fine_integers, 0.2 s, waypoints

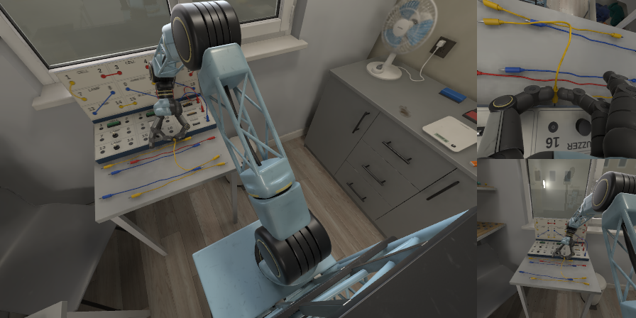R 669 153 43, -56 19 -81, 4 98 20, 4, tips 0 -16 159, 30 94 176, 0 11 160, -30 95 176. Base. Camera 6 170 692, 53 -27 -80, -46 -89 0
66854,15347,4272,228,-25322,-2752,380,0,-1612,15859,3034,9429,17589,0,1099,16033,-3034,9496,17640,0,0,0

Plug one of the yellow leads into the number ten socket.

67666,15477,5515,-50,-26767,-2531,0,0,-866,15416,3034,9440,17580,0,-29,15415,-3034,9507,17624,28,1,-11
